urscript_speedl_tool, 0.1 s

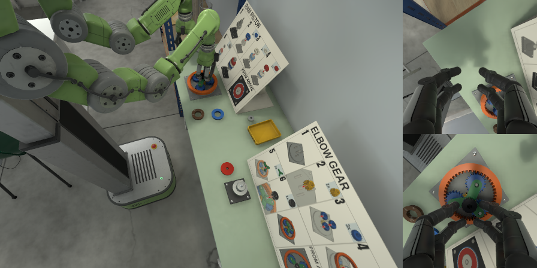R 28 652 659, 0 100 -1, 40 1 92, 35, tips 18 -26 147, 18 25 147, -18 14 144, -18 -15 144. L -65 631 827, 0 100 0, 96 0 -28, 32, tips 18 24 147, 18 -24 147, -18 -24 147, -18 23 147. Base. Camera 727, 1 88 47, 100 -1 0

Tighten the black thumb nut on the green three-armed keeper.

speedl(in_tool([-0.005, 0.037, 0.005, 0.01, -0.02, -2.00]), a=5) # right
rq_move(183) # right
set_thumb([0.000, 0.021, -0.012]) # right
set_index([0.000, 0.000, 0.000]) # right
set_middle([0.000, 0.014, -0.002]) # right
set_ring([0.000, -0.012, -0.003]) # right
speedl(in_tool([0.000, 0.000, 0.000, 0.00, 0.00, 0.00]), a=5) # left
rq_move(190) # left
set_thumb([0.000, 0.000, 0.000]) # left
set_index([0.000, 0.000, 0.000]) # left
set_middle([0.000, 0.000, 0.000]) # left
set_ring([0.000, 0.000, 0.000]) # left
set_base([0.000, 0.000, 0.00])
